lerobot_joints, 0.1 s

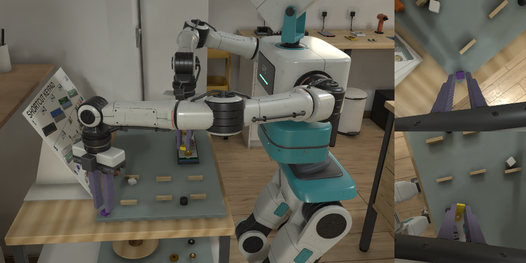R joints 105 0 -97 85 -75 85 14, 402 76 92, 1 0 -100, 94 -35 1, 18. L joints 96 29 -102 47 -80 87 -107, 622 306 43, 0 0 -100, -83 55 0, 26. Torso joints 328. Base. Camera 460 1183 653, -8 -90 -42, -100 8 1
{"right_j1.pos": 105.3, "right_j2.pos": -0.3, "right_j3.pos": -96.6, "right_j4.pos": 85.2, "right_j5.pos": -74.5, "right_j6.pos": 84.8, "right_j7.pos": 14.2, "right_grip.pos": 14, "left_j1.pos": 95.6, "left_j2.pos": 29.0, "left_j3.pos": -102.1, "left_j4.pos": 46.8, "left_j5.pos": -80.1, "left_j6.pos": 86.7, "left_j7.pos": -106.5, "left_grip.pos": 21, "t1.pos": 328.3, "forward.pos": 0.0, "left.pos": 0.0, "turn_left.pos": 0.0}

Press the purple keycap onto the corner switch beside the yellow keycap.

{"right_j1.pos": 105.2, "right_j2.pos": 9.6, "right_j3.pos": -96.8, "right_j4.pos": 94.1, "right_j5.pos": -75.1, "right_j6.pos": 84.7, "right_j7.pos": 3.8, "right_grip.pos": 10, "left_j1.pos": 95.6, "left_j2.pos": 28.9, "left_j3.pos": -102.1, "left_j4.pos": 46.7, "left_j5.pos": -80.2, "left_j6.pos": 86.6, "left_j7.pos": -106.5, "left_grip.pos": 21, "t1.pos": 328.9, "forward.pos": 0.0, "left.pos": 0.0, "turn_left.pos": 0.0}
